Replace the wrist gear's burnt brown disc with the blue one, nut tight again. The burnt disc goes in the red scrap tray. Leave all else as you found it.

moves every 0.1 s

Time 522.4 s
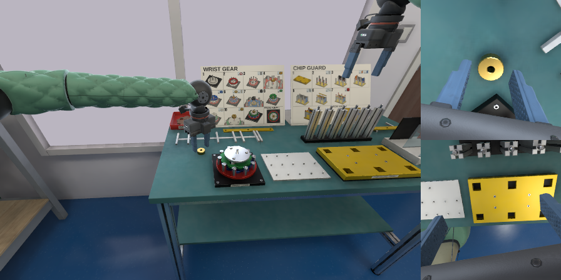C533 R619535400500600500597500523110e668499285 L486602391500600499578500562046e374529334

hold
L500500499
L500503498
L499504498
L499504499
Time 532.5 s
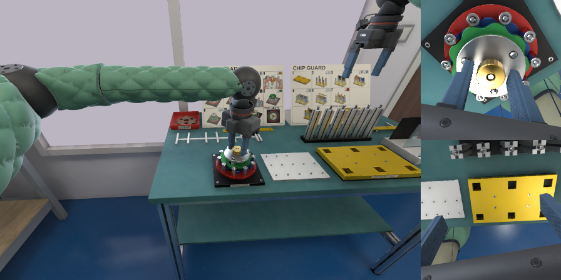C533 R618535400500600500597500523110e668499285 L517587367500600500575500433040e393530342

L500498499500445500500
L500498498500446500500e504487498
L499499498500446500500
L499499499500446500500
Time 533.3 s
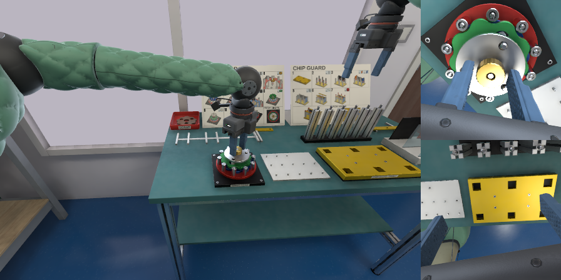C533 R618535400500600500597500523110e668499285 L517587366500600499562501579040e395515339

L499498499501449500500
L499498499501467500500
L500498499500488499500
L499499499
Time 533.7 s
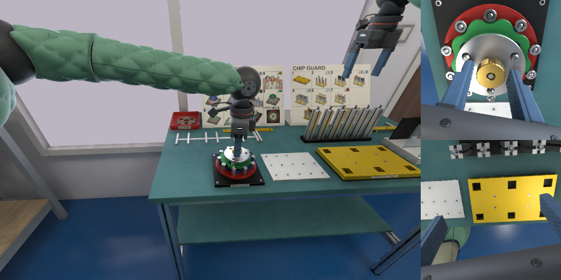C533 R618535400500600500597500523110e668499285 L517587367500600500517500599040e396510337

L499499499500500500500
hold
L500498498500500500479
hold
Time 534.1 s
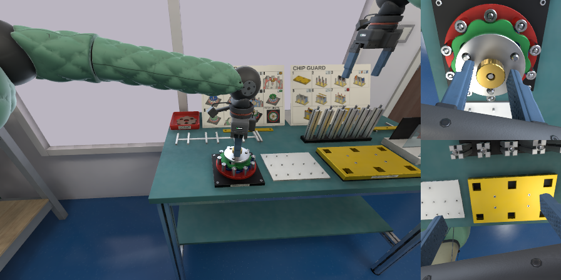C533 R618536400500600500597500523110e668499285 L517587366500600499517501599040e396510337

L499499499
hold
L499499499501504500500
L499499499501523500500e502511505
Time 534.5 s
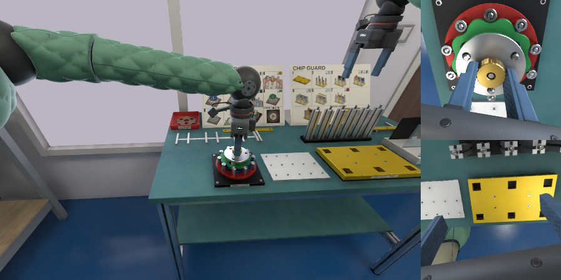C533 R618536400500600500597500523110e668499285 L517587367500600500519500598031e396510337

L499499499500543500500
L499499499500553500500e500522508
L499499499500554500500
L499499499500555500500
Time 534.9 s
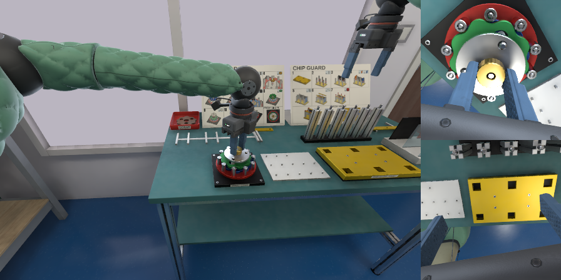C533 R618535400500600500597500523110e668499285 L517587366500600499579500562031e395517339

L499499500500555500500e501521507
L499499500500554500500
L499499500500556500500
L499499500500556500500e503519506
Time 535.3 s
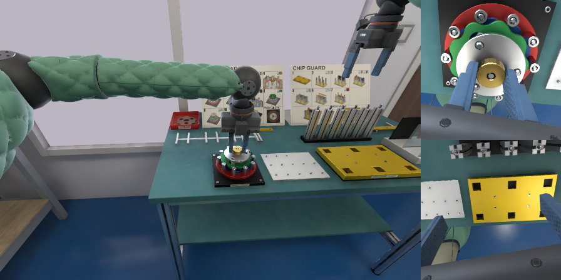C533 R618535400500600500597500523110e668499285 L517587366500600499599500485031e394525342

L500499500500555500500
L500499500501555500500
L500499500501554500500e503517505
L500499500500555500500
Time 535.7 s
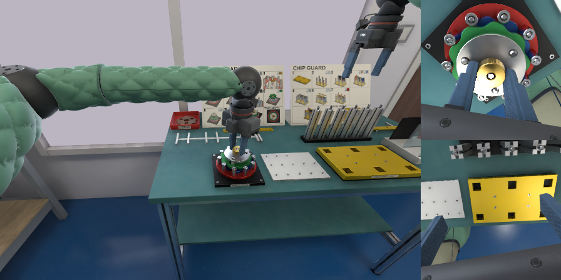C533 R618535400500600500597500523110e668499285 L517587366499600500557500418031e393531343

L500499499500556500500e503515504
L500499499501555499500
L500499499500555499500
L500499499500555500500e505514504
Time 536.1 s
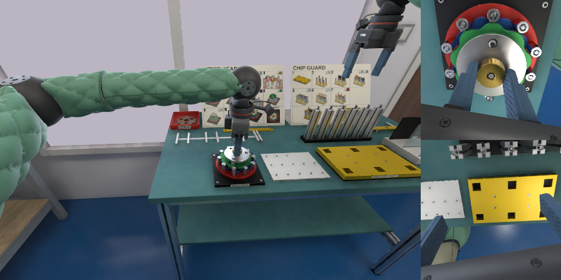C533 R618535400500600500597500523110e668499285 L517587367499600500478500403031e393537344

L500499499500554500500
L500499499500555500500
L500499498500554500500e504513503
L500499498500555500500
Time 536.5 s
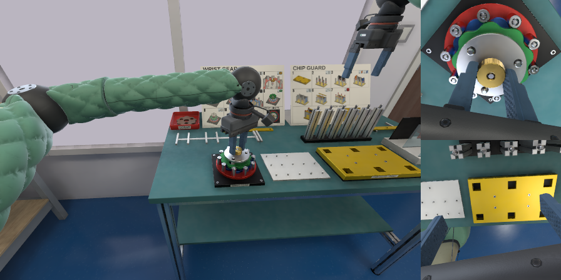C533 R618535400500600500597500523110e668499285 L517587367500600500414500450031e393541345

L500499498500554500500e502510502
L500499498500554500500
L500499498500554500500
L500499498500555500500e505514503
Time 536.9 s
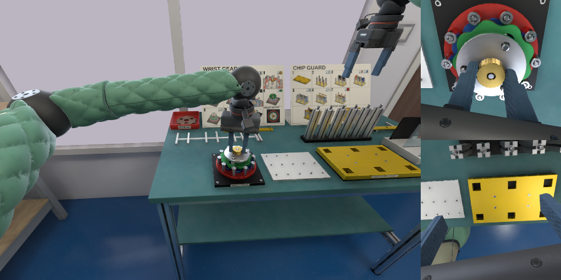C533 R618535400500600500597500523110e668499285 L517587367500600501404500528031e393545345

L499499498500554500500
L499499498500554500500e504509502
L499499498500551500510
L499499498500533500509
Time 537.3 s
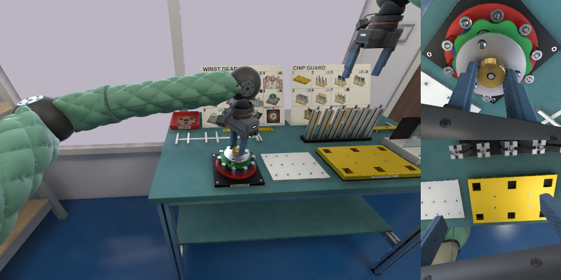C533 R618535400500600500597500523110e668499285 L517587367501600500453500588033e394548345

hold
hold
L500499499500496500500
L500499499500477500500
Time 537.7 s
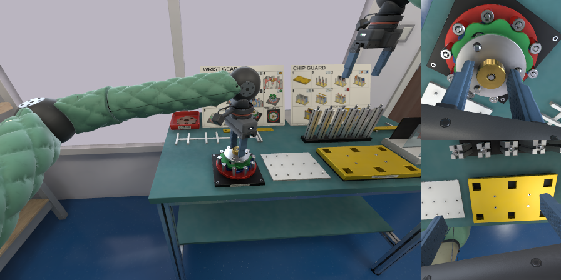C533 R618535400500600500597500523110e668499285 L517588366500600500460500592040e394549346

L499498499500457500500e501494500
L499498499500447500500
L499498499500445500500
L499498499500446500500e502494500
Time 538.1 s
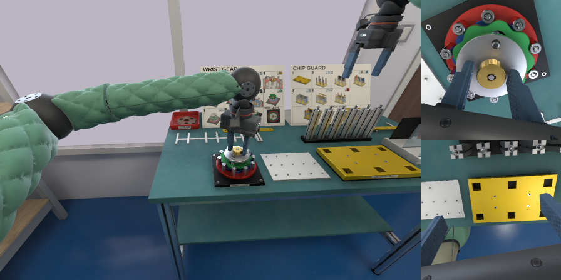C533 R618535400500600500597500523110e668499285 L517588366500600500410500543040e394546345

L499498499500446500500
L499498499500446500500
L500499499500445500500e502493500
L499498499500446500500
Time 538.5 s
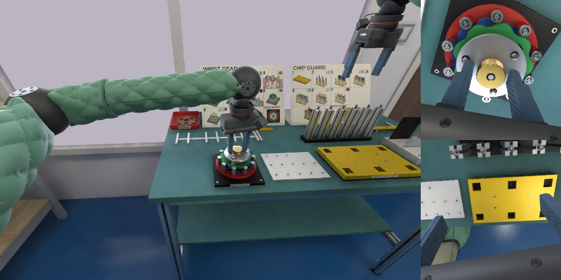C533 R618535400500600500597500523110e668499285 L517587367500600500407500464040e393542345

L499498499500445500500
L499499499500444500500e503493500
L500499499500446500500
L500498498500446500500
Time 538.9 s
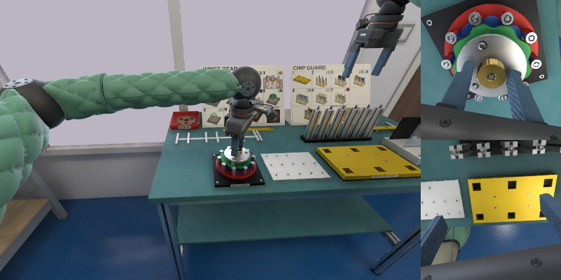C533 R618535400500600500597500523110e668499285 L517587367500600500463500407040e393537344

L499498498500446500500e505491500
L499498499500446500500
L499498499500446500500
L499498499500445500500e504490499
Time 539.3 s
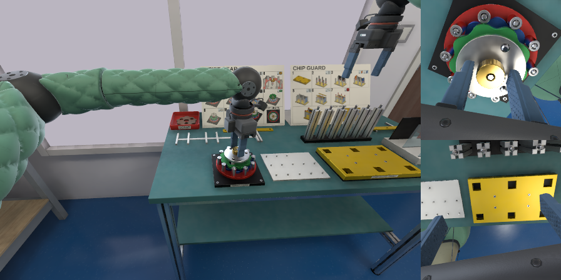C533 R618535400500600500597500523110e668499285 L517588366499600500543500410040e393533343

L499498499500446500500
L500498499500446500500e504489499
L500498499501446500500
L500498498500445500500e503487498
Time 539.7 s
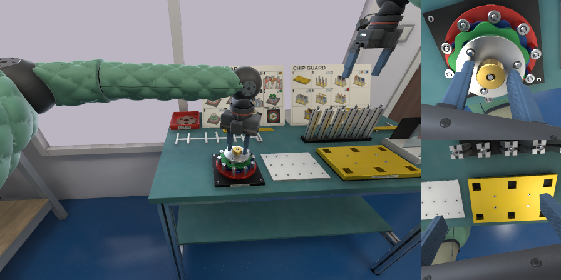C533 R618535400500600500597500523110e668499285 L517587367499600500595501469040e394526342

L499498498500446499500
L499498499500445499500
L499499499500446500500e506487498
L500499499500446500500
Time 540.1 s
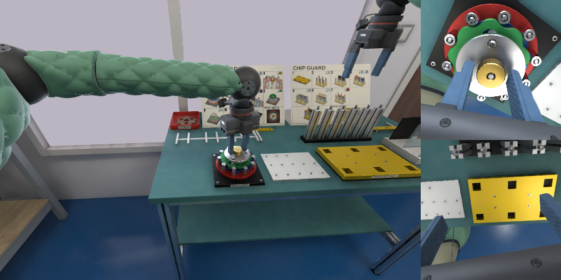C533 R618535400500600500597500523110e668499285 L517587366500600499588500548040e394519340

L500498499500446500500e507484497
L499498499500445500500
L499498499501450500500
L499498499500468500500
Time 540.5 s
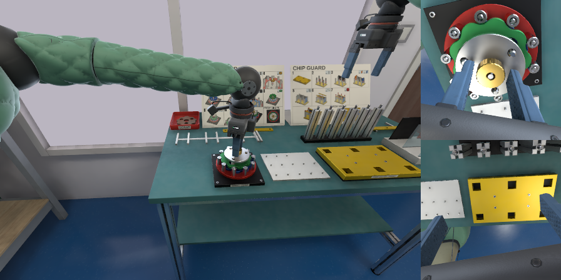C533 R618535400500600500597500523110e668499285 L517587367500600500527500596040e396511338

L499498499500489499500
hold
hold
L500498498500500500479
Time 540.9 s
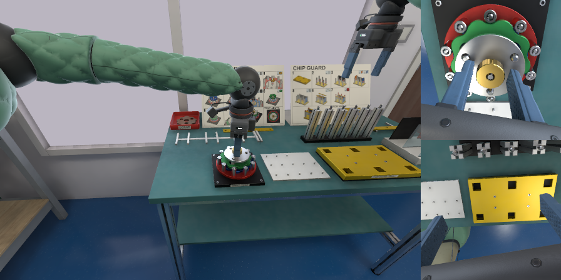C533 R618535400500600500597500523110e668499285 L517587367501600500517500599040e395511337

hold
hold
hold
L499499499500504500500
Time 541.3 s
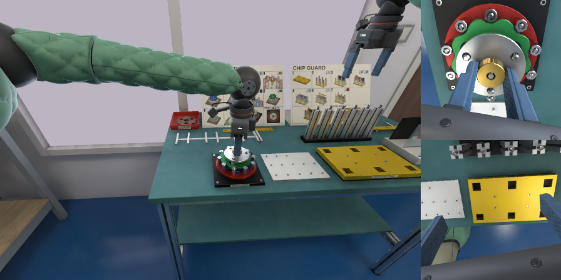C533 R618535400500600500597500523110e668499285 L517587366501600499517500599031e396511337

L499499499500523500500e503510505
L499499499501543500500
L499499499501552500500
L499499499500555500500e501523508
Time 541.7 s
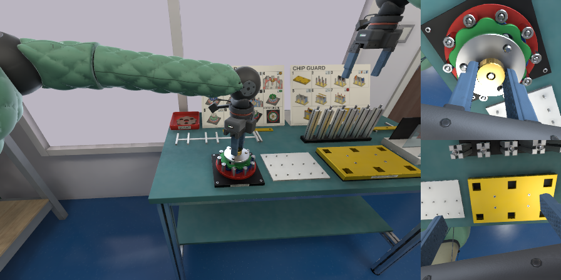C533 R618536400500600500597500523110e668499285 L517587366500600500565500576031e394516339

L499499499500555500500
L499499499500554500500
L499499499500555500500e503521507
L499499499500554500500
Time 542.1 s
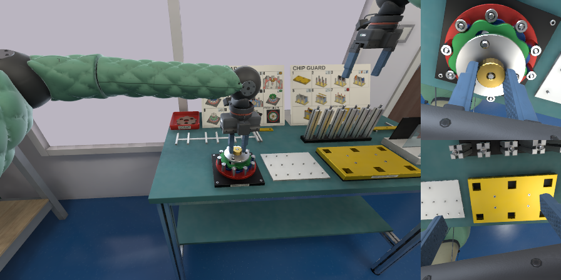C533 R618535400500600500597500523110e668499285 L517587366500600499600500506031e394524341

L499499499500556500500e504519506
L500499499500555500500
L500499499500555500500e503517505
L500499499500555500500
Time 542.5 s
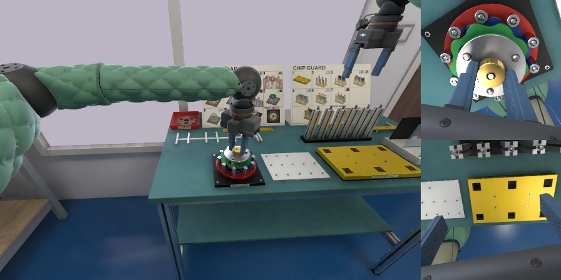C533 R618535400500600500597500523110e668499285 L517587366499600500572500430031e393530343

L500499499500554500500
L500499499500553500500e503515504
L500499499500555500500
L500499499500555500500e504515504
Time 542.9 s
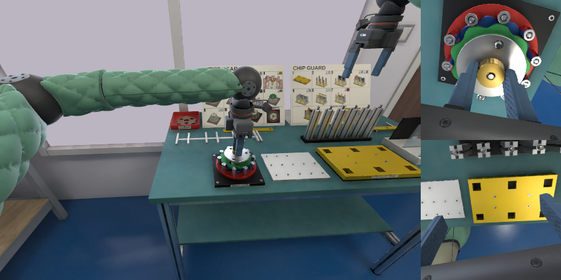C533 R618535400500600500597500523110e668499285 L517587367499600500498500400031e393536344

L500499499500554500500
L500499499500555500500e503513503
L500499499500555500500
L500499499500554500500e504513503
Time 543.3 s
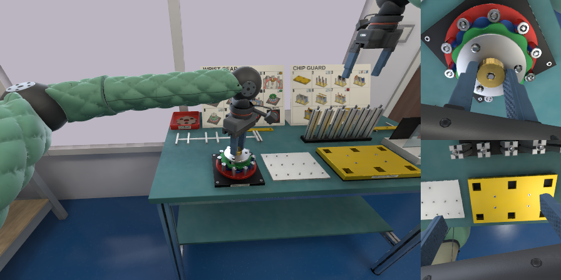C533 R618535400500600500597500523110e668499285 L517587367499600500425500433031e393540345

L500499498500554500500
L500499498500554500500e502511502
L500499498500554500500
L500499498500556500500
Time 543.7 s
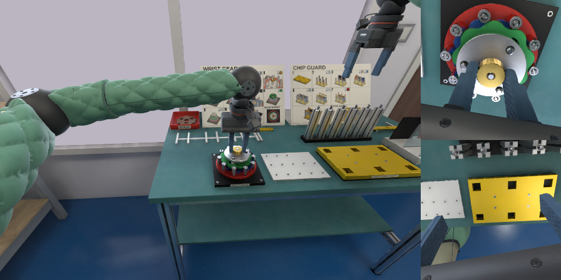C533 R618535400500600500597500523110e668499285 L517587367500600501400500509031e393544345

L500499498500554500500e503510502
L499499498500555500500
L499499498500554500500
L499499498500552500510
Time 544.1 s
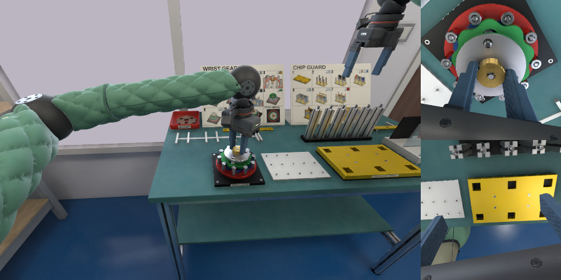C533 R618535400500600500597500523110e668498285 L517587367501600500437500578031e393548345

L499499498500532500509e505505502
L499499498500512500500
hold
L500499499500496500500
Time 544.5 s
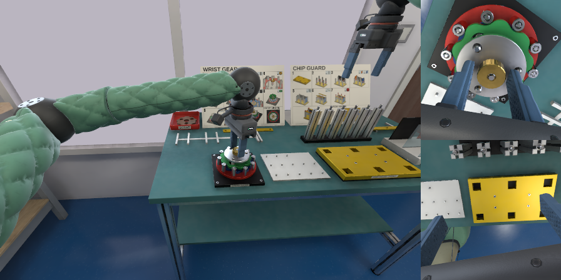C533 R618535400500600500597500523110e668499285 L517588366501600500463500593040e394549346

L500498500500477500500
L500498499500456500500
L499499499500446500500e502494500
L499499499500446500500
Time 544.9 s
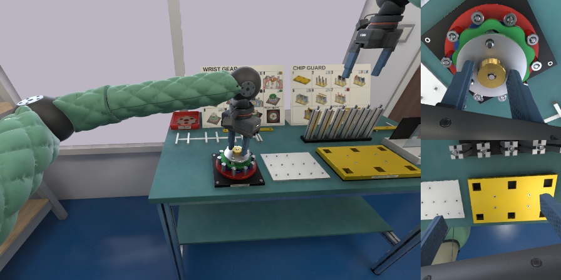C533 R618535400500600500597500523110e668499285 L517587366500600500421500561040e394547345

L499498499500445500500
L499498499500446500500e504495501
L499498499500447500500
L499498499500446500500e503492500
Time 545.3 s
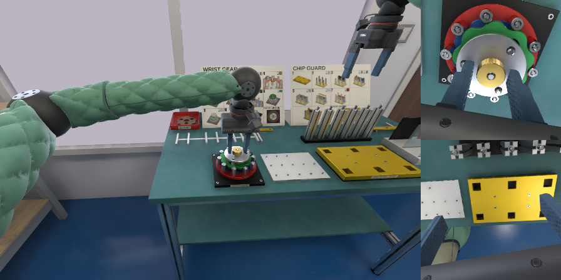C533 R618536400500600500597500523110e668499285 L517588367500600500401500484040e393544345

L499499498500445500500
L499498499500444500500
L500498499500446500500e503492500
L500498499500446500500
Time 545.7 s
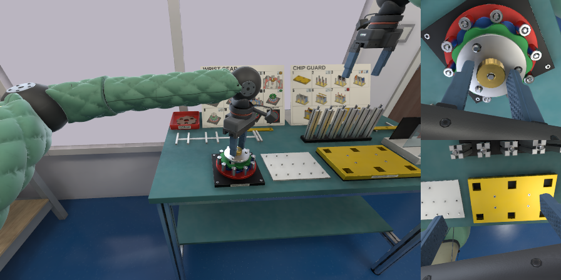C533 R618535400500600500597500523110e668499285 L517587367500600500444500417040e393539344

L499498499500445500500
L499498499500446500500e504492500
L499498499500445500500
L500498498500446500500e503489499
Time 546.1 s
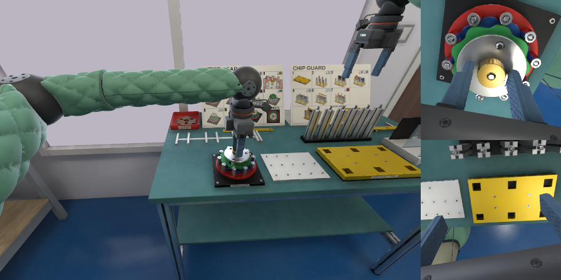C533 R618536400500600500597500523110e668499285 L517587367499600500522500402040e393535344

L499499498500445500500
L499498499501446500500
L499498499500446500500e504490499
L500498499500444499500
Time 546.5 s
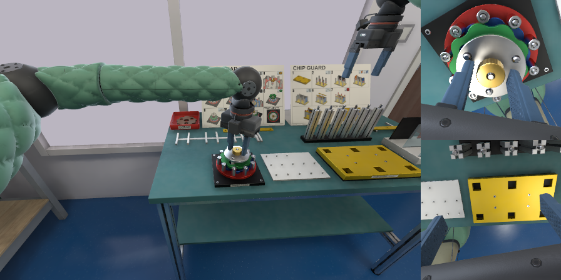C533 R618535400500600500597500523110e668499285 L517587366499600499586500450040e394528342

L500498499500445499500e504487498
L499499499500445500500
L499498499500445500500
L500499498500445500500e505488498
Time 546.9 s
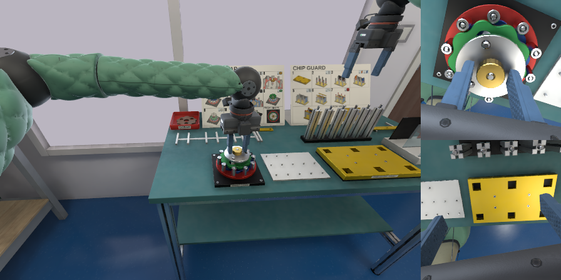C533 R618535400500600500597500523110e668499285 L517587367500600499595501530040e394522341

L500498499500446500500
L499498499500446500500
L499498499500446499500e506485497
L499498499500449500500
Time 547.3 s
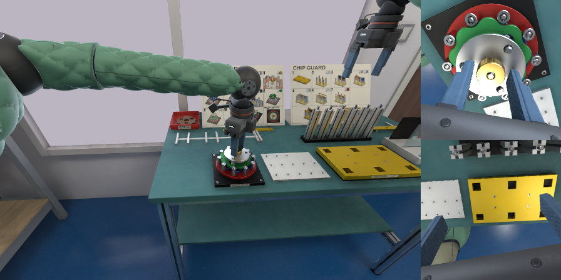C533 R618535400500600500597500523110e668499285 L517587366500600499544501590040e395514338

L499498499501469500500
L499499498501488500500
hold
L500498499
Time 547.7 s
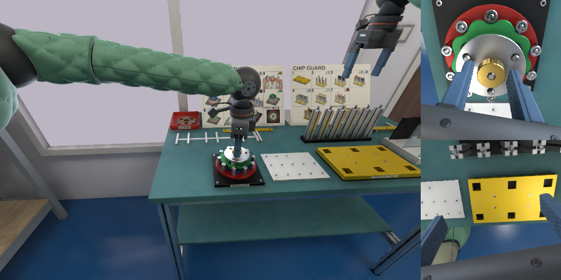C533 R618536400500600500597500523110e668499285 L517587366500600500516500599040e396511338

L500498499500501500479
hold
hold
hold
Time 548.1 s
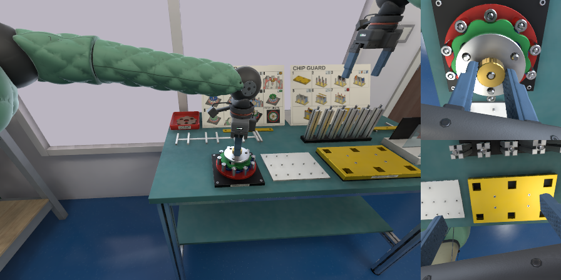C533 R618536400500600500597500523110e668499285 L517587367500600500517500599031e396511338

L499499499500504500500
L499499499500523500500
L499499499500543500500e500520507
L499499499500552500500
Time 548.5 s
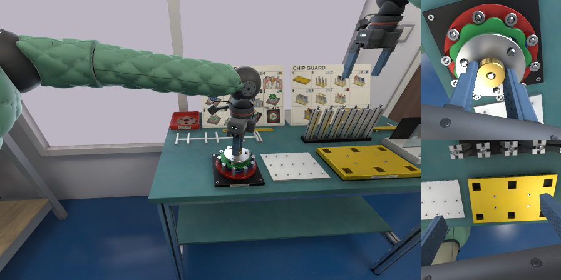C533 R618535400500600500597500523110e668499285 L517587366500600500548500588031e395514339

L499499499500554500500e501523508
L499499499500555500500
L499499499500555500500e502521507
L499499499500554500500
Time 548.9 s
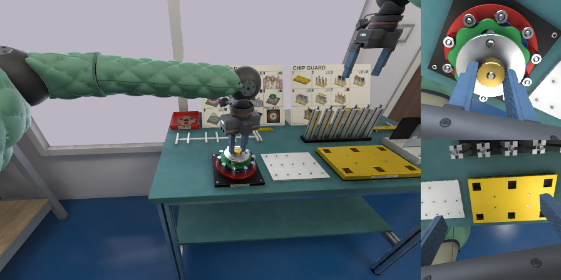C533 R618535400500600500597500523110e668499285 L517587366500600500597500524031e394522341

L500499499500554500500
L500499499500555500500e504518506
L500499499500555500500
L500499499500555500500
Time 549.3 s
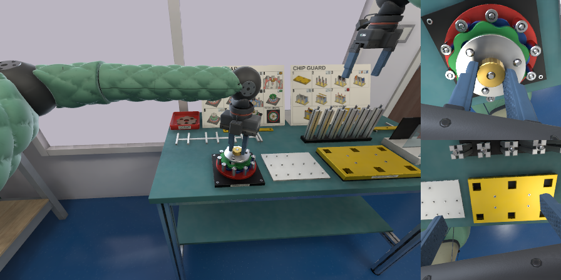C533 R618535400500600500597500523110e668499285 L517587366500600500584500446031e393529342

L500499499500554500500e505517505
L500499499500555500500
L500499499500555500500e504514504
L500499499500554500500
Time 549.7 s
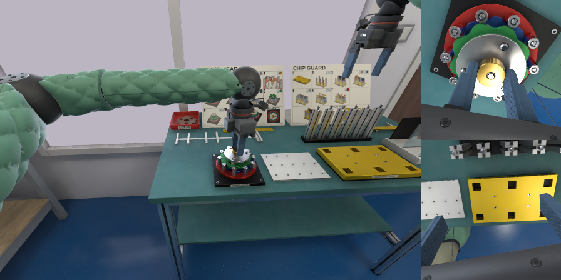C533 R618535400500600500597500523110e668499285 L517587366500600500519500402031e393535344

L500499499501555500500
L500499499501555500500e503513503
L500499499500554500500
L500499499500554500500
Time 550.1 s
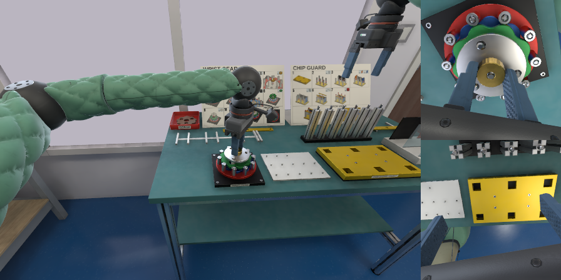C533 R618535400500600500597500523110e668499285 L517587367499600500441500419031e393539344

L500499499500555500500e504512503
L500499498500554500500
L500499498500554500500
L500499498500555500500e502511502
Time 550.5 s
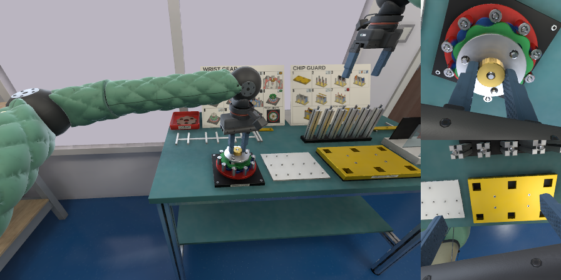C533 R618535400500600500597500523110e668499285 L517587367500600500401500487031e394544345

L500499498500555500500
L500499498500556500500
L500499498500556500500e503511502
L499499498500554500500
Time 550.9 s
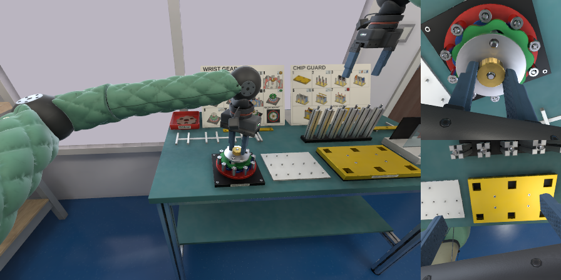C533 R618535400500600500597500523110e668499285 L517587367500600500423500564031e394547345

L499499498500552500510
L499499498500532500509
hold
hold
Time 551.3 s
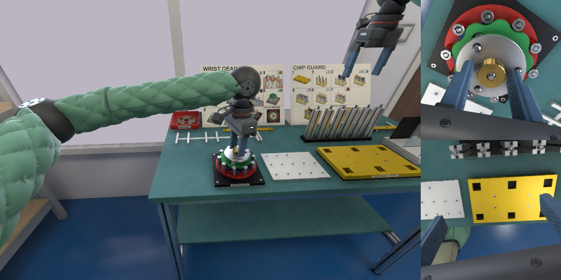C533 R618535400500600500597500523110e668498285 L517587366500600500463500593040e394549346

L500498499500496500500
L500498499500478500500e503498501
L499498499500458500500
L499499499500449500500e501494500
